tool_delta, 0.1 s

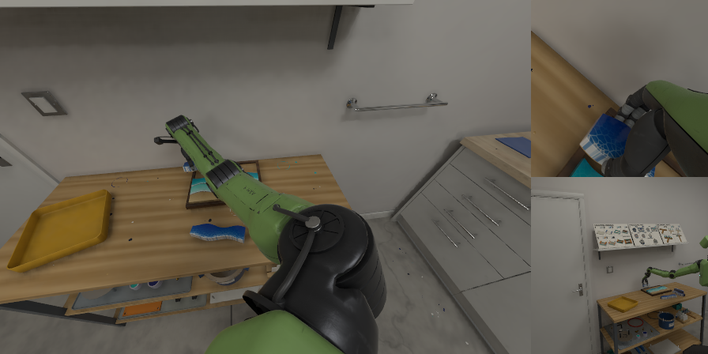R -326 528 594, 5 98 -20, -27 21 94, 48, tips 15 15 124, 23 78 125, 6 77 125, -10 43 56. Base. Head -57 46. Camera 1469, 0 72 70, 100 0 0

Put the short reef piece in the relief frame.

R501499500500500500485t503535491i499482497m500481494r500499500 B500500478
